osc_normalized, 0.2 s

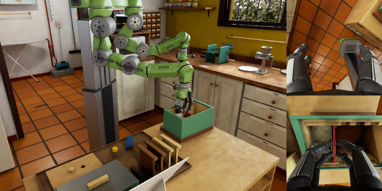R 528 -89 149, 2 3 -100, 51 86 4, 2, tips 18 -9 146, 18 9 146, -18 9 146, -18 -9 146. L 395 355 256, 0 0 -100, 0 -100 0, 126, tips 18 74 147, 18 -74 147, -18 -74 147, -18 74 147. Base. Camera 787 -1255 725, -38 85 -38, 92 40 -1

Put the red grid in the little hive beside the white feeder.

[0.003, 0.001, -0.032, 0.000, 0.000, 0.000, 1.00, 0.000, 0.000, 0.000, 0.000, 0.000, 0.000, 0.000, 0.000, 0.000, 0.000, 0.000, 0.000, 0.000, 0.000, 0.000, 0.000, 0.000, 0.000, -1.00, 0.000, 0.000, 0.000, 0.000, 0.000, 0.000, 0.000, 0.000, 0.000, 0.000, 0.000, 0.000, 0.000, 0.000, 0.000]
